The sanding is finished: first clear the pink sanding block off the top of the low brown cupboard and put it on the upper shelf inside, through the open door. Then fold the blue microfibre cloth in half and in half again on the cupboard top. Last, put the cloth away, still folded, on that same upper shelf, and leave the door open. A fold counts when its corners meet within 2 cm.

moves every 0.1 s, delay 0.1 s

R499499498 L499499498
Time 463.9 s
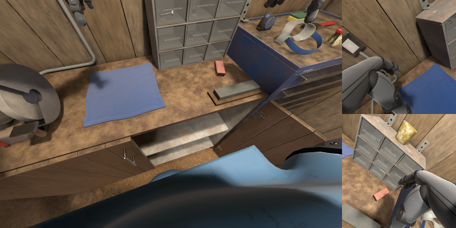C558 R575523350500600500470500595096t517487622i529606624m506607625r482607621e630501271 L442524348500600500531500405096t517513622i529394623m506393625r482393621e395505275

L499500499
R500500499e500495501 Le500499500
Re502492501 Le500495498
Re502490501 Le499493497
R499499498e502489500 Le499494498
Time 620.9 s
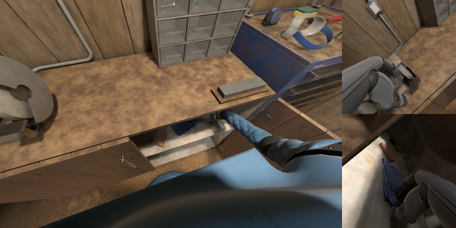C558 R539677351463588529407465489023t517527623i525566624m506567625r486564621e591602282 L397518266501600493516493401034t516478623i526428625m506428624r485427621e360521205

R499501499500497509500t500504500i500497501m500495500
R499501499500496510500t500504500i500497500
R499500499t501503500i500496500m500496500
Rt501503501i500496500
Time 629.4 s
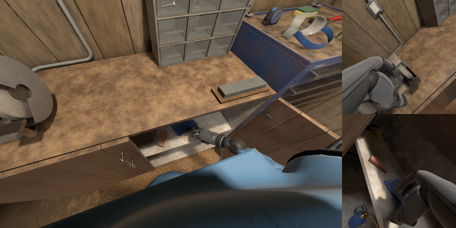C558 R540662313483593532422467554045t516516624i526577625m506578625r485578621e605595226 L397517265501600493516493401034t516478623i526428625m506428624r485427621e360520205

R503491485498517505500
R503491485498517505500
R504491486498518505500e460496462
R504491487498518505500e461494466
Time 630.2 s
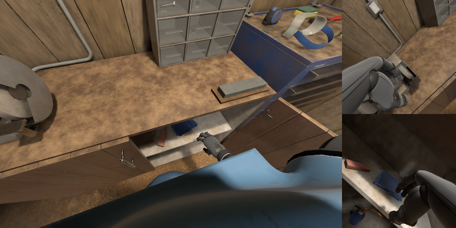C558 R543655302486593535463463585045t516516624i526577625m506578625r485578621e575591196 L397517266501600493516493401034t516478623i526428625m506428624r485427621e360520206

Re496498497
R501499499500501500500
hold
hold
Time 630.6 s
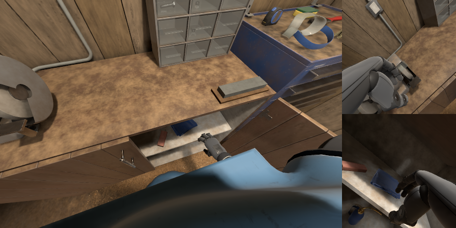C558 R543655301487593535467463587045t516516624i526577625m506578625r485578621e573590195 L397517266501600493516493401034t516478623i526428625m506428624r485427621e360520205

hold
hold
hold
hold
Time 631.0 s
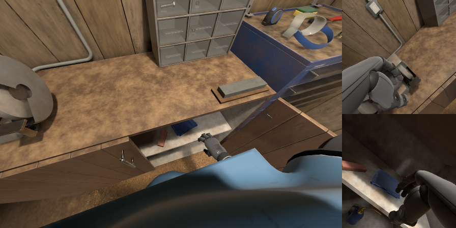C558 R543655301487593535467463587045t516516624i526577625m506578625r485578621e573590195 L397517266501600493516493401034t516478623i526428625m506428624r485427621e360520205

hold
hold
hold
hold
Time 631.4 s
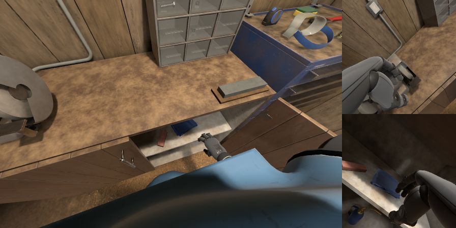C558 R543655301487593535467463587045t516516624i526577625m506578625r485578621e573590195 L397517266501600493516493401034t516478623i526428625m506428624r485427621e360520205

done
